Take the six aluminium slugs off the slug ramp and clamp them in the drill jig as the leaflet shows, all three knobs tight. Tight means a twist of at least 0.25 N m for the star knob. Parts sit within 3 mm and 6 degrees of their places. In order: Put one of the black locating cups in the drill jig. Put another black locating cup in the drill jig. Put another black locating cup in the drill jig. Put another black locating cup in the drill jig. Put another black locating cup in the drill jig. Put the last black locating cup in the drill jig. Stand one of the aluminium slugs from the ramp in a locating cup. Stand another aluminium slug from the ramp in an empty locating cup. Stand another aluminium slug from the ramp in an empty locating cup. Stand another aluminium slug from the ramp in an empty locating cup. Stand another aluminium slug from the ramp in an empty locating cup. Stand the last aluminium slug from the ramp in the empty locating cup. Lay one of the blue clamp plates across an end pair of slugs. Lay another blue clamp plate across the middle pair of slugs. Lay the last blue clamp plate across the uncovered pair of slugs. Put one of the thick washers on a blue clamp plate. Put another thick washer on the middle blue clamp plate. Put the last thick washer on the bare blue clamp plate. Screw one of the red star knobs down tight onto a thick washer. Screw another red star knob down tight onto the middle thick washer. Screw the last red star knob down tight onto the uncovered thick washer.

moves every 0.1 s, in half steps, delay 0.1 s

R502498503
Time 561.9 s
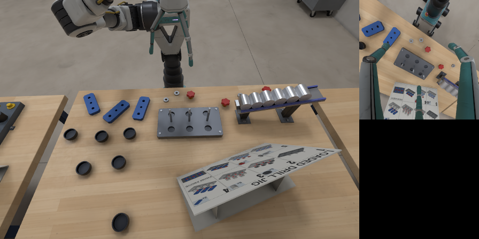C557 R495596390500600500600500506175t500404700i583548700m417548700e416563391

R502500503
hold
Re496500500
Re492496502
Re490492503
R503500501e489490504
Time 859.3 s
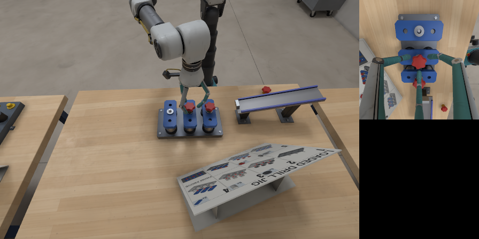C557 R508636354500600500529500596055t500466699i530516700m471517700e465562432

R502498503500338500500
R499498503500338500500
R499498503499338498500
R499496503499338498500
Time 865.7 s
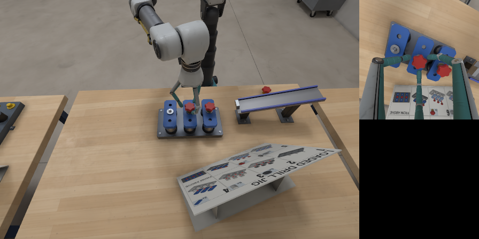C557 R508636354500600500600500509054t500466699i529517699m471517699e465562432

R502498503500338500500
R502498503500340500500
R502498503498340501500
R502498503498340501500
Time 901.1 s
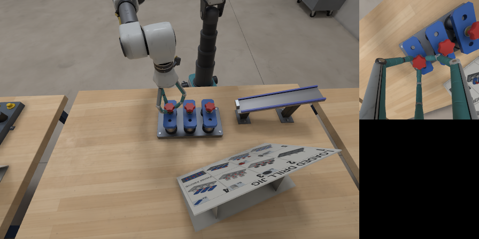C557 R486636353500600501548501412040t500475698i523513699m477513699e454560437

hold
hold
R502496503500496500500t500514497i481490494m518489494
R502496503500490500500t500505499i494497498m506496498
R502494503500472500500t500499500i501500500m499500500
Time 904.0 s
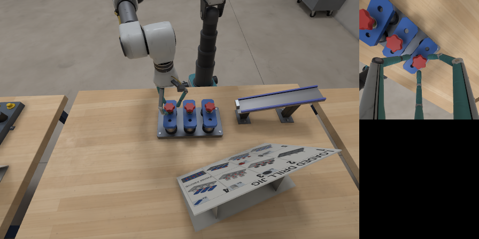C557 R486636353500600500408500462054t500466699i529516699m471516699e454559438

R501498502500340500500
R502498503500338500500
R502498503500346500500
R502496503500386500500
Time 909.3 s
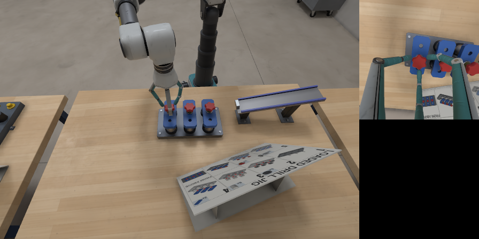C557 R486636353500600501599501485052t500468698i528516699m472517699e455560437

R502496503499340498500
R502496503499340498500m499500500
R502496503500338500500
R502496503498338501500
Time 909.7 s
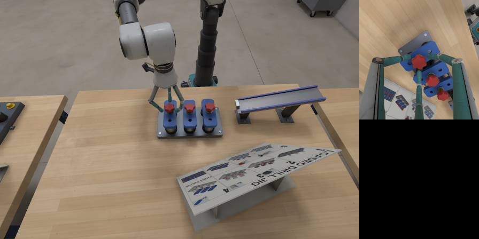C557 R486636353500600500576500565055t500466699i529517700m471517700e455560437

R503496505498338501500
R503496505500340500500
R503496505500340500500
R502498503500340500500
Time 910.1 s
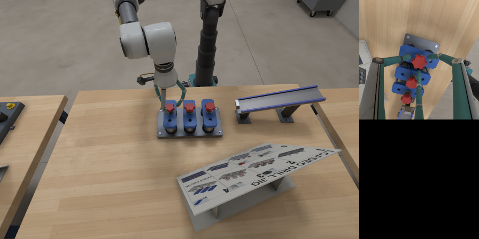C557 R486636354500600500499500600055t500466699i529517700m470517700e454560437

R504498502500338500500
R502496503500338500500
R502496503500338500500
R502496503500340500500
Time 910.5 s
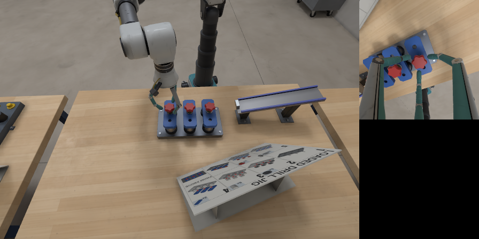C557 R486636353500600500423500564055t500466699i529517700m470517700e454560437

R502496503499340498500
R500496504499340498500
R500496504500338500500e502494499
R499496503500338500500
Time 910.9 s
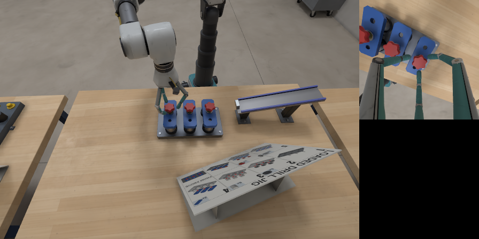C557 R486636353501600500401501484055t500466699i529517700m470517700e454560438

R501496502500338500500
R501496502500340500500
R502498503500340500500
R502498503500348500500
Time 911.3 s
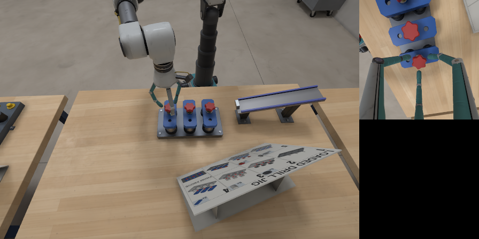C557 R486636353500600500449500414055t500466699i529517700m470517700e454559437

R504496502500386500500
R504496502
R502496503500472500500
hold
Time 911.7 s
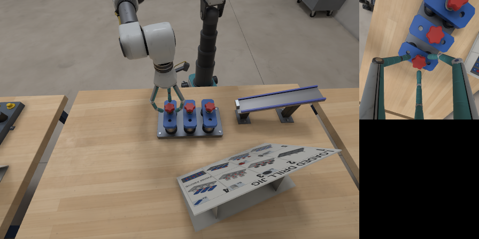C557 R487636353500600501505500400055t500466699i529517700m470517700e455559437

hold
hold
R502498503500516500500t500502500i497499500m503499500
R504498502500538500500t500508500i492496500m508496500
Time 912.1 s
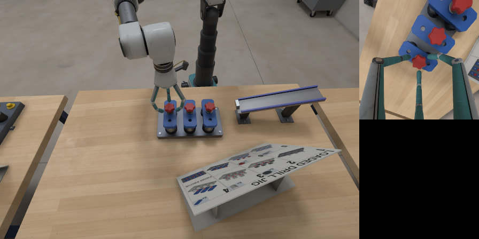C557 R486636353500600501507501400055t500467699i529517700m471517700e454559437

R504498502500580500500t500511500i490494500m510494500
R504496502500618500500t500505499i494496498m507496498
R502496503500644500500t500510497i486492495m515490495
R500496504500656500500t500517494i477489491m524485490
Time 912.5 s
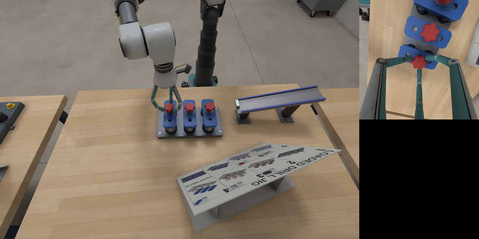C557 R486636353501600501465501406040t500474699i523512699m477515700e455559437

R500494504500662500500t500518494i476489491m524483490
R503494505500664500500
R503494505500664500500i476489492
R503494505500664500500m523482491
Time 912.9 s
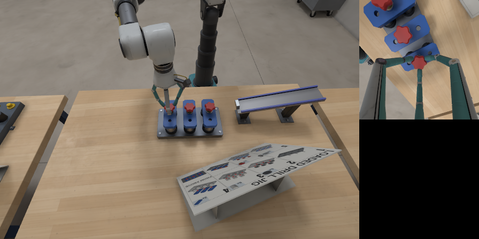C557 R486637353501600500406501466037t500476698i522512699m479515699e454560437

R503494505501664502500i475489492
R503494505501664502500
R504494507500664500500e504494495
R504494507500664500500e503496498
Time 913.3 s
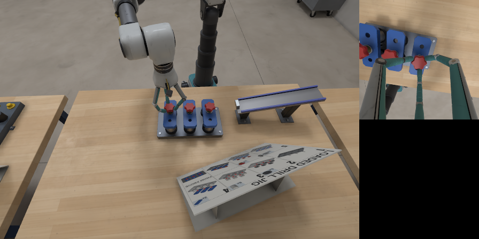C557 R486637353500600500414500550037t500475698i522512699m479514699e454560437

R504494507500664500500i475490492m522482491
R506494506500664500500
R506494506500664500500
R506494506500664500500i475491492m522482491
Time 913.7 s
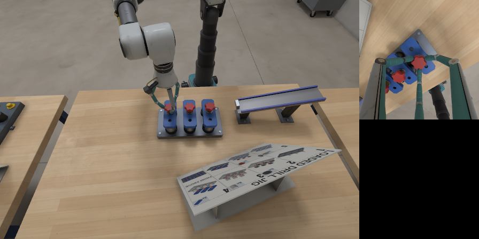C557 R486637353500600500484500599037t500475698i522511699m478514699e454559438

R505494504500664500500
R503496505500664500500
R505496504500664500500
R502496503500664500500
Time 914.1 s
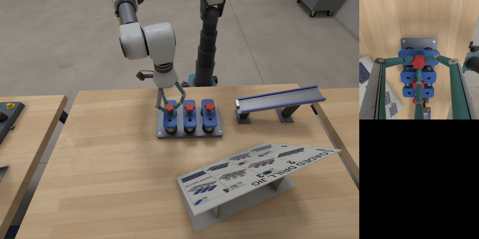C557 R486637354500600500557500582037t500475698i521512699m478513699e454560438

R501496502500664500500
R501494502500664500500
R501496502500664500500
R501496502500664500500
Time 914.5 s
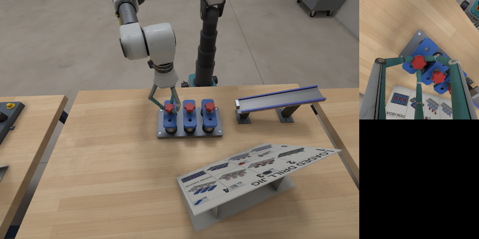C557 R487637354500600500600500498037t500475698i521512699m477513699e454560437

R499496503500664500500
R499496503500656500500
R499496503500614500500e503496498
R499496503501568502500
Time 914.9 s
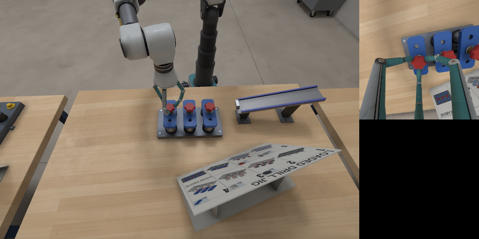C557 R487637353500600500564500423037t500475698i521512699m477513699e454561437

hold
hold
R499496503500502500500
hold
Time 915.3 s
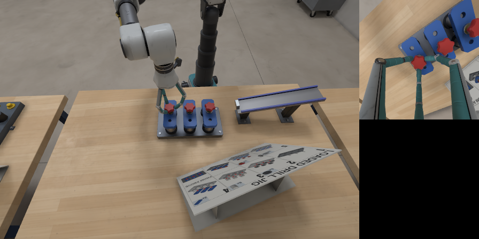C557 R487637353500600501547501412037t500475698i521512699m477513699e455560437

Rt500513496i482493494m518487493
R498494504500496500500t500504499i494498498m506495498
R498494504500490500500t500499500i501500500m499500500
R498494504498470501500t500499500i501501500m499501500
R499496503498446501500t500498500i501501500m499501500
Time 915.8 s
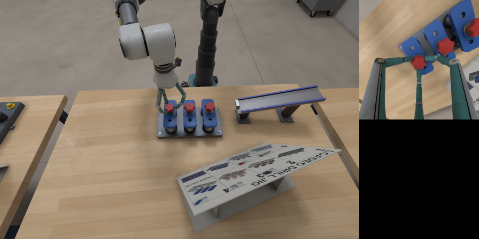C557 R487637353500600501549501413041t500473698i523513699m476514699e455560437

R502496503500410500500t500498500m498501500
R502498503500380500500t500495500i504501500m495503500
R502498503500360500500t500495501i506501500
R502498503500350500500
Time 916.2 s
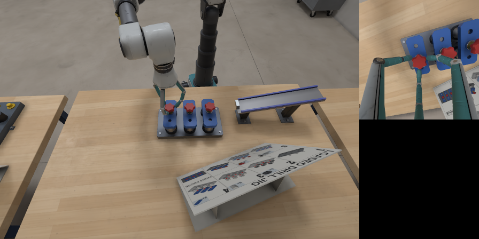C557 R486637353500600501583500445050t500469698i526515699m473516699e455560437

R502496503500346500500i502501500
R505496504500344500500
R504496502498344501500
R504496502498344501500
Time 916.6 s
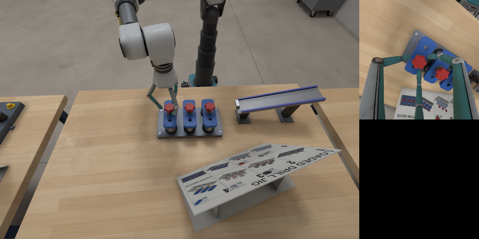C557 R486637353500600501597500523055t500466699i530517699m471517699e455560437

R502496503498346501500
R500496504500346500500
R500496504500346500500
R500496504500344500500
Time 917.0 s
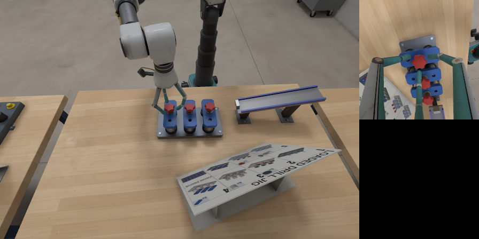C557 R486636353500600500548500588055t500466699i530517699m471517699e454560437

R503496505500344500500
R503496505500344500500
R502498503500344500500
R501498502500344500500
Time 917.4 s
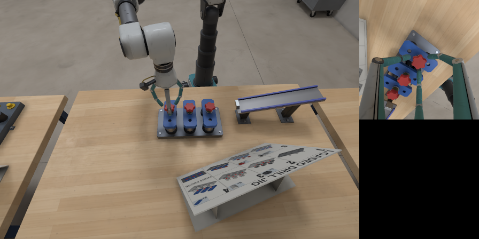C557 R486636354500600500477500597055t500466699i530517699m471517699e454560437

R501498502500344500500
R501498502499344498500
R502498503499344498500
R500498504499344498500
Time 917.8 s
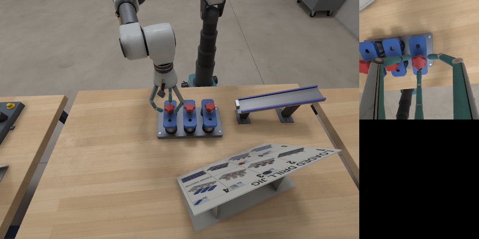C557 R486637353500600500408500539055t500466699i530517699m471517699e454560437

R502496503500344500500
R502496503498346501500
R504496502500346500500
R502496503500352500500
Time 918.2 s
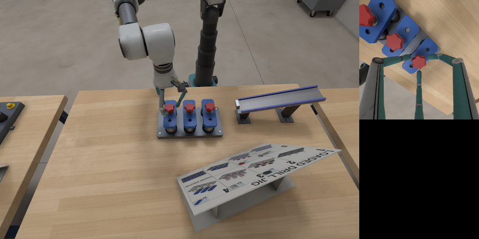C557 R486637353500600500409500458055t500466699i530517699m471517699e454560437

R502496503500390500500e505496497
hold
hold
R500496504500492500500
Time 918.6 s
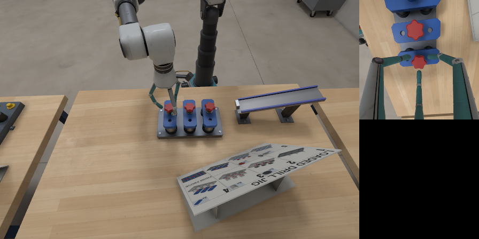C557 R486637353500600500446500416055t500466699i530517699m471517699e454559437

hold
hold
hold
R502496503500516500500t500502500i498499500m502499500
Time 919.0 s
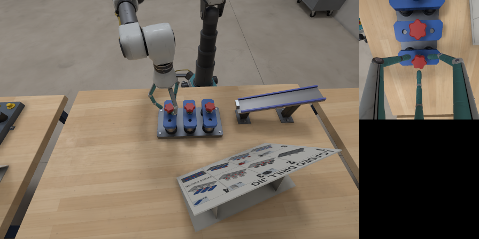C557 R486637353501600500448501415055t500466699i530517699m471517699e454559437

R502496503500538500500t500508500i493496500m507496500
R500496504500576500500t500511500i490495500m510494500
R500498504500610500500t500502500i497499500m503498500
R500498504500636500500t500509497i488493496m512493496
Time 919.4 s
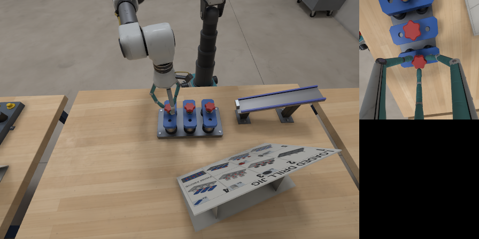C557 R486636353501600500424501435041t500473699i524513700m478514700e454559437

R500498504500648500500t500518494i475487491m522486491
R502498503498652501500t500524492i468484488m528483488
R502496503498652501500i469484488m527483489
R500496504500652500500
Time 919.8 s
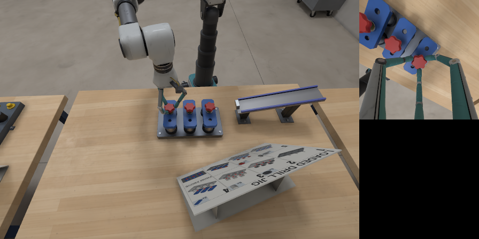C557 R486637353501600500400501499037t500475698i523512699m479512698e454560438

R500496504500652500500
R500496504500654500500
R499496503500654500500
R499494503500654500500
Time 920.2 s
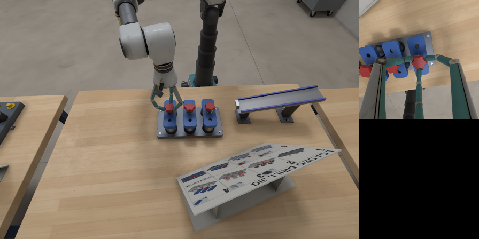C557 R486637353500600499438501579037t500475698i522512699m479512698e454560438

R498494504500654500500e506494494
R499494505500654500500
R499494505500654500500i472483489m529484489
R500494504500654500500
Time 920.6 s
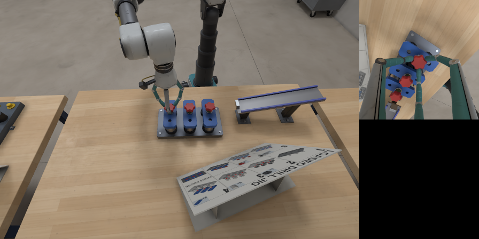C557 R486637354500600499506501600037t500475698i521513699m478512699e454560438

R500496504500652500500
R500496504500652500500
R500494504500652500500
R500494504500654500500
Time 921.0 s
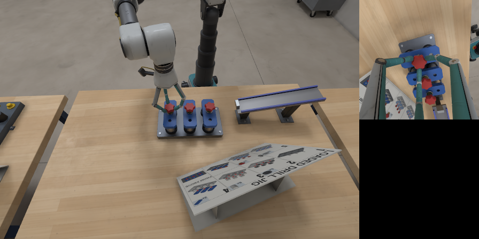C557 R487637353500600500583500556037t500475698i522512699m479513699e454560438

R500494504501654502500
R501494506500654500500t500522493i470484488m527481488
R501492506500646500500
R501492506500610500500i468487488m524478489
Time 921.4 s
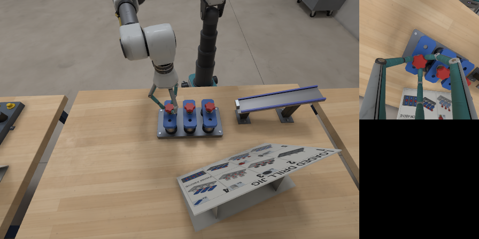C557 R486637353500600500598500479038t500475698i525510699m482516698e454560437

Ri466489488m522477490
Rt500521494i464491488m519474490
Ri462493488m518473490
Rm517472490
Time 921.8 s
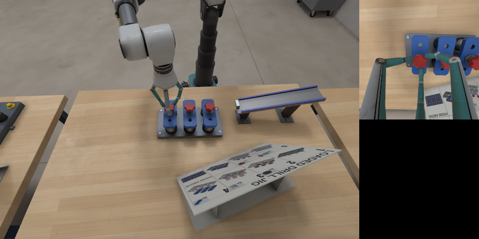C557 R486637352500600500589501453038t500476698i527509699m484517698e454560437

Ri462494487m517471489
R505492509500504500500t500516496i471495492m517484493
Rt500505499i490498498m505493498
R505492509500506500500t500499500i501500500m500501500
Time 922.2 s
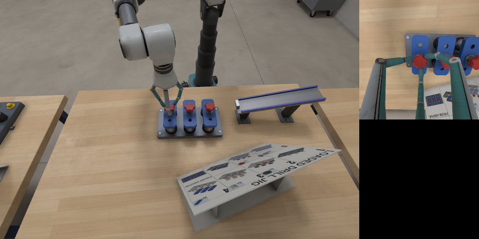C557 R486637353499600500588501453039t500475698i527509699m483518699e454560437

R505492509500504500500t500499500m499500500
R504492507t500499500i502501500m499499500
Rt500498500i503501500m499499499
R502490503t500494500i505504500m495501499
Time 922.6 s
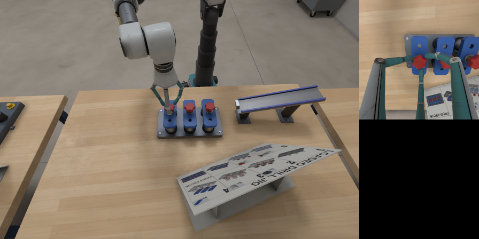C557 R486636353500600500587501451045t500472698i529510699m479520699e454560437

R502472503t500487501i508508501m486503500
R502450503t500486501i508510501m482503501
R502422508i505507500m488502501
R504402519i502504499m496500500
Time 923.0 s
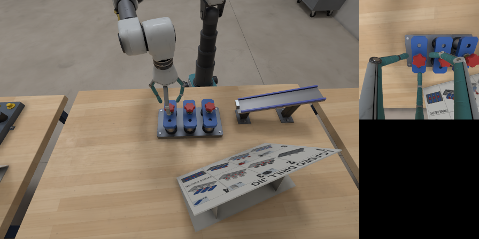C557 R486631353500600500587500451074t500457699i537520700m462523699e454558438

R503398542i501502500
R504406567
R501430594
R501452606
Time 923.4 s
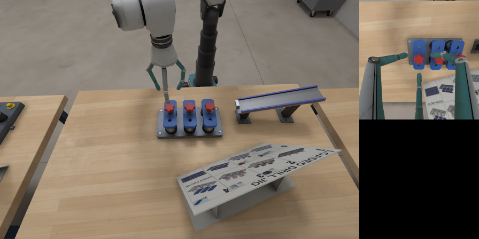C557 R487616361499600500587500451075t500456699i539522700m462522699e447552442

R501474585
R501488553
hold
hold
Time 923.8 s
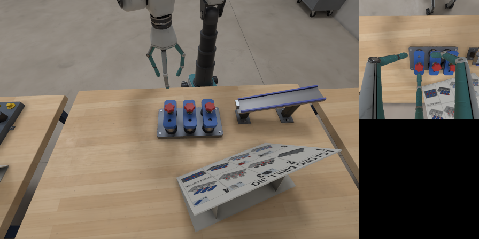C557 R486613371499600500587500451075t500456699i539522700m462522699e440552447

R502498503502502499500
hold
hold
R502498503500500500500
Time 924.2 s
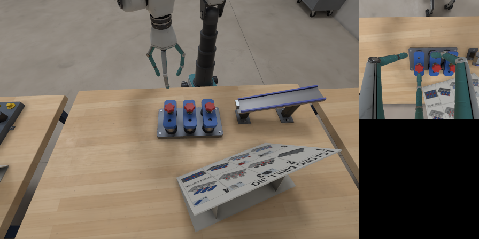C557 R486613372500600500587500451075t500456699i539522700m462522699e440552447

hold
hold
R502496503
hold
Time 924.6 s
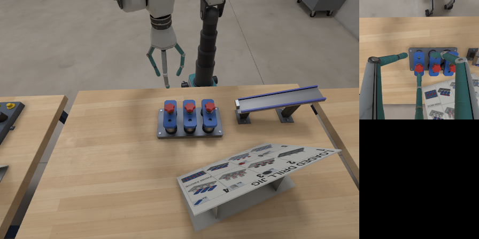C557 R486614372500600500587500451075t500456699i539522700m462522699e440552447

hold
hold
hold
hold
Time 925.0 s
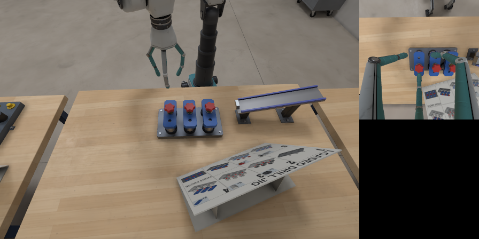C557 R486613372500600500587500451075t500456699i539522700m462522699e440552447

done
